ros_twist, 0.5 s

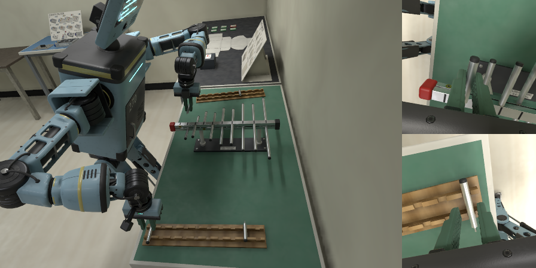R 252 -502 62, -9 1 -100, -100 -4 9, 24. L 318 39 171, -8 -1 -100, 100 -1 -8, 10. Base. Camera 581 -953 808, -17 77 -61, 98 12 -12

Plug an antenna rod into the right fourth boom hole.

right_twist: {linear: {x: -0.003, y: 0.008, z: -0.061}, angular: {x: 0.00, y: 0.00, z: 0.00}}
right_gripper: {position: 0.024}
left_twist: {linear: {x: 0.001, y: -0.003, z: -0.069}, angular: {x: 0.00, y: 0.00, z: 0.00}}
left_gripper: {position: 0.000}
cmd_vel: {linear: {x: 0.000, y: 0.000}, angular: {z: 0.000}}
